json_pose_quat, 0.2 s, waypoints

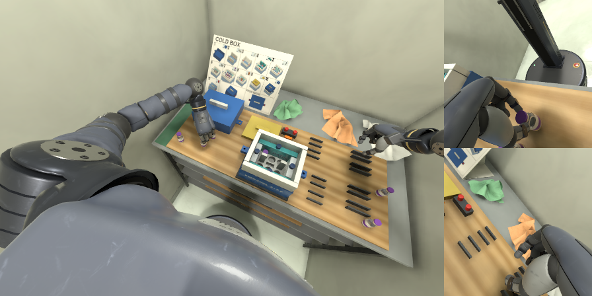R 594 -291 199, 0 0 -100, 93 36 0, 17, tips 15 24 124, 16 70 126, 7 43 74, -10 40 66, -22 39 60. L 426 290 78, 0 0 -100, 69 72 0, 8, tips 15 -31 124, 16 -63 125, 6 -43 73, -10 -40 65, -21 -39 58. Base. Camera 110 31 684, 44 23 -87, 45 -89 0
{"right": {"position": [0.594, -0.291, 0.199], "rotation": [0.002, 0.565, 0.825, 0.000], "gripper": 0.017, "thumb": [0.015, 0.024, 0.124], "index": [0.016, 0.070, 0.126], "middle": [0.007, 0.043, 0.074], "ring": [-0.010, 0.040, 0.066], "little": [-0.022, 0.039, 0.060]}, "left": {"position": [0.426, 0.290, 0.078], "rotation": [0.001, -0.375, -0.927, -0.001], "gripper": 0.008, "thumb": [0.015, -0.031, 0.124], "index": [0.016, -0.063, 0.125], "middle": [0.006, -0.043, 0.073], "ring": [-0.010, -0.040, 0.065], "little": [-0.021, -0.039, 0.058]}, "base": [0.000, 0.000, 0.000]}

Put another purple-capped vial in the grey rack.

{"right": {"position": [0.587, -0.319, 0.184], "rotation": [-0.006, 0.539, 0.842, -0.006], "gripper": 0.027, "thumb": [0.015, 0.017, 0.124], "index": [0.016, 0.076, 0.126], "ring": [-0.010, 0.040, 0.065], "little": [-0.021, 0.039, 0.060]}, "left": {"position": [0.426, 0.287, 0.114], "rotation": [0.002, -0.327, -0.945, 0.004], "gripper": 0.000, "thumb": [0.016, -0.044, 0.121], "index": [0.017, -0.051, 0.122], "middle": [0.006, -0.043, 0.070], "ring": [-0.010, -0.040, 0.063], "little": [-0.020, -0.039, 0.055]}}
